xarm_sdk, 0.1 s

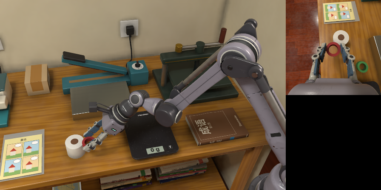R 578 85 91, 54 43 -73, 62 -79 0, 44. Camera 113 537 861, 38 -64 -67, -85 -52 2
arm.set_servo_cartesian([578.2, 85.1, 91.4, -179.8, -43.3, 38.0])
arm.set_gripper_position(356)

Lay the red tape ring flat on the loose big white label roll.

arm.set_servo_cartesian([611.2, 88.3, 99.4, -179.6, -44.0, 33.4])
arm.set_gripper_position(222)
